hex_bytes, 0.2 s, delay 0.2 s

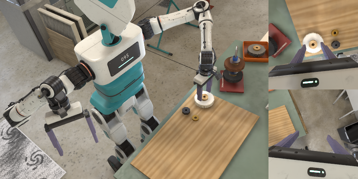R -345 827 520, 11 94 -32, -95 0 -32, 128. L 212 1088 937, 0 100 1, -73 0 -69, 67. Camera 1166, -11 72 68, 99 15 0

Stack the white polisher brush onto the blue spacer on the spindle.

80080180080080080000080780683B8008008007FE
